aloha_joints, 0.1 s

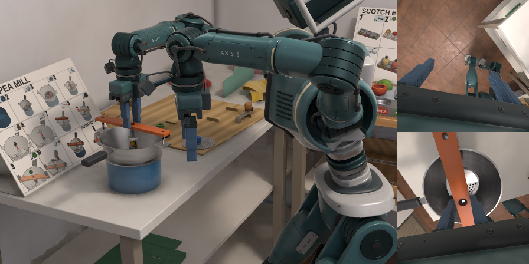R joints 104 25 -94 83 -77 94 98, 505 -101 1042, 0 0 -100, -64 -77 0, 30. L joints -20 127 37 108 127 -90 37, 382 303 1136, 0 0 -100, 0 -100 0, 110. Torso joints 379. Base. Camera 469 1555 1658, -8 -93 -37, -100 9 -3
[-0.345, 2.219, 0.646, 1.891, 2.210, -1.564, 0.640, 1.00, 1.821, 0.442, -1.634, 1.451, -1.349, 1.642, 1.709, 0.27, 0.379, 0.000, 0.000, 0.000]

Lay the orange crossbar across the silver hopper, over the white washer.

[-0.344, 2.219, 0.646, 1.891, 2.210, -1.564, 0.640, 1.00, 1.809, 0.446, -1.640, 1.460, -1.359, 1.629, 1.712, 0.00, 0.379, 0.000, 0.000, 0.000]
